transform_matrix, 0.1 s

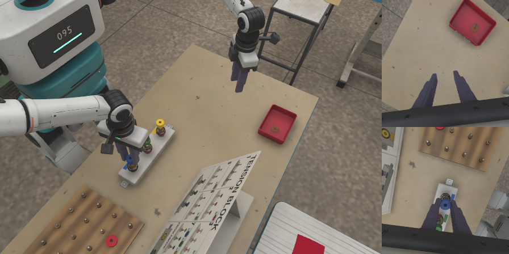R 417 -91 90, 0 0 -100, -98 -22 0, 27. L 534 338 130, 0 0 -100, 73 -68 0, 44. Base. Camera 801 -361 915, -30 48 -83, 82 58 3
right matrix: 0.216 -0.976 0.000 0.417 -0.976 -0.216 -0.001 -0.091 0.001 0.000 -1.000 0.090; gripper: 0.027
left matrix: 0.678 0.735 0.000 0.534 0.735 -0.678 0.001 0.338 0.001 -0.001 -1.000 0.130; gripper: 0.044
base: 0.000 0.000 0.000

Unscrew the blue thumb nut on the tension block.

right matrix: 0.595 -0.804 0.000 0.417 -0.804 -0.595 -0.001 -0.091 0.001 0.000 -1.000 0.090; gripper: 0.015
